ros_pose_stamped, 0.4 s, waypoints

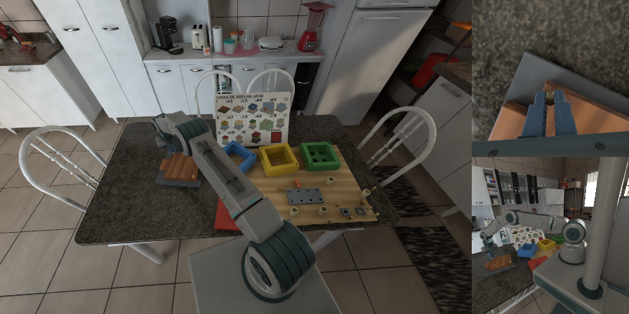R 747 227 66, 13 2 -99, 11 -99 0, 8. Base. Camera -4 125 838, 60 -21 -77, -33 -95 0
pose: {position: {x: 0.7469, y: 0.2266, z: 0.0660}, orientation: {x: -0.996, y: -0.055, z: -0.066, w: 0.004}}
gripper: {position: 0.0085}
base: {forward: 0.0000, left: 0.0000, turn_left: 0.000}

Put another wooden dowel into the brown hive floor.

pose: {position: {x: 0.7469, y: 0.2266, z: 0.0572}, orientation: {x: -0.996, y: -0.055, z: -0.067, w: 0.004}}
gripper: {position: 0.0000}
